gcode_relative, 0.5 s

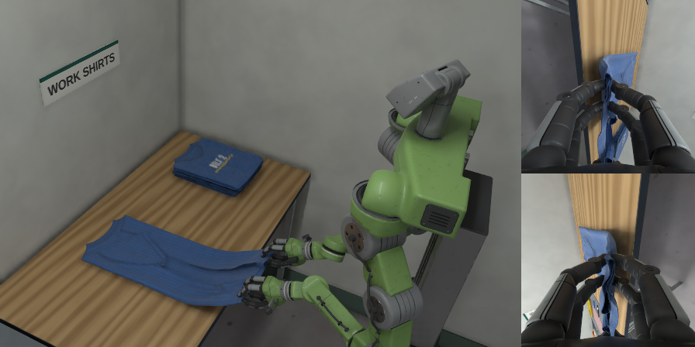R 408 -87 925, 86 0 -51, -51 1 -86, 0, tips 18 -5 148, 18 10 148, -18 6 148, -18 -9 147. L 409 105 926, 86 -1 -51, 51 0 86, 0, tips 19 6 148, 18 -10 148, -18 -11 147, -18 6 147. Base. Camera 45 1124 2195, 27 -76 -59, -92 -39 9

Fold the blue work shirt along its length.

T1 G91 G1 X-8.5 Y-0.8 Z51.7 A0.1 B8.9 C-0.4 S0.0
T2 G91 G1 X-8.1 Y-0.2 Z51.6 A0.1 B8.9 C-0.1 S0.0
